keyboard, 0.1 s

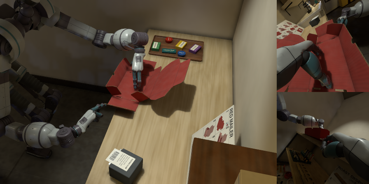R -194 1250 1144, 59 60 54, 44 -80 41, 0, tips 44 96 117, 40 137 149, 8 50 80. L 8 1152 1386, 0 100 0, -4 0 100, 119, tips 22 13 152, 30 -130 154, 6 -130 155. Base. Camera 1979, 1 67 74, 100 -2 0

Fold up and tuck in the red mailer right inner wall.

R> d10 r1 L> f7
